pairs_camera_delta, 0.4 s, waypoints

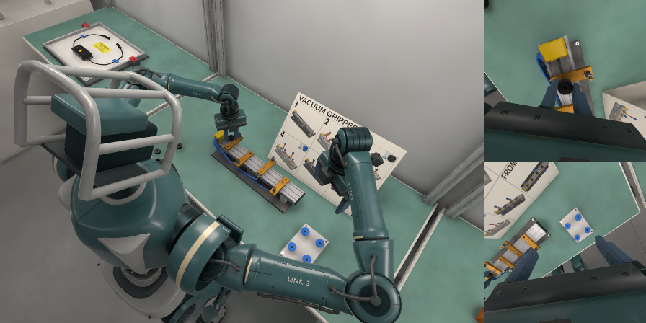R 238 82 750, 0 60 80, 33 75 -57, 110. L -44 -95 1082, 0 61 79, 96 -22 17, 27. Base. Camera 923, 0 -60 -80

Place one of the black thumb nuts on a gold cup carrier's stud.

R: position x=+0 y=+0 z=+0 | L: position x=-1 y=+6 z=+6 grip=-27 | base forward=+0 left=+0 turn_left=+0.0
